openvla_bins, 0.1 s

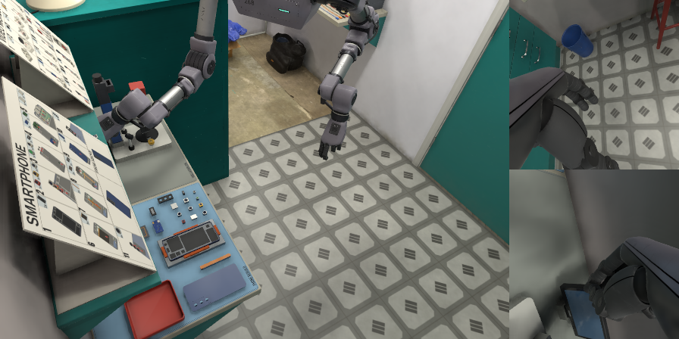R -528 -100 1264, -45 23 86, -68 54 -50, 0, tips 17 56 115, 22 60 127, 5 43 119, -12 42 56, -28 39 52. L 292 -90 1409, 20 46 87, 50 -81 31, 79, tips 15 0 124, 25 -93 125, 5 -94 126, -11 -40 66, -27 -38 59. Base. Camera 1857, 5 -68 -73

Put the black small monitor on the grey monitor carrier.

106 128 135 135 138 154 0 128 128 128 128 128 128 128 128 128 128 128 128 128 128 128 128 128 128 128 128 128 209 128 128 128 128 128 128 128 128 128 128 128 128 128 128 128 128 128 128
